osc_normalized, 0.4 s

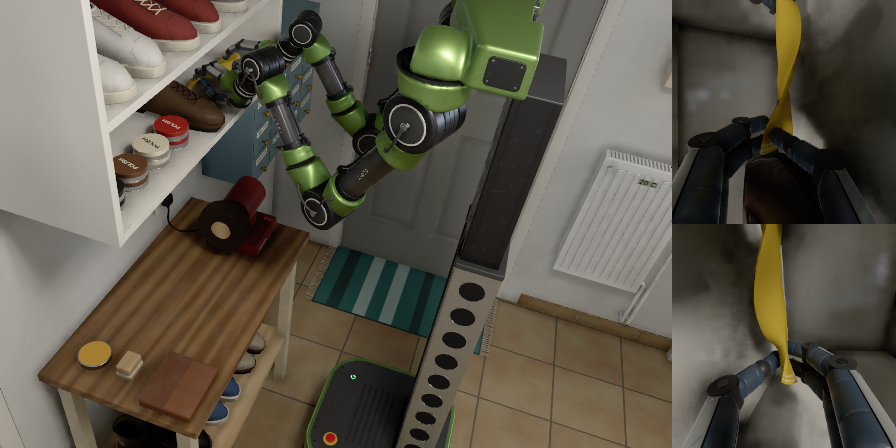R 658 -159 601, 96 7 -26, 26 1 97, 0, tips 0 -9 145, 12 9 146, -12 7 147. L 657 -2 599, 90 -34 -27, -25 9 -96, 0, tips 0 -7 141, 12 -24 146, -12 -22 146. Camera -7 1241 1358, 17 -75 -65, -94 -31 11

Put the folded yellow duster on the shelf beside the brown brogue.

[-0.028, 0.000, 0.004, 0.000, 0.000, 0.000, 1.00, 0.000, 0.000, 0.000, 0.000, 0.000, 0.000, 0.000, 0.000, 0.000, -0.030, 0.001, 0.004, -0.004, -0.021, -0.001, 1.00, 0.000, 0.000, 0.000, 0.000, 0.000, 0.000, 0.000, 0.000, 0.000]
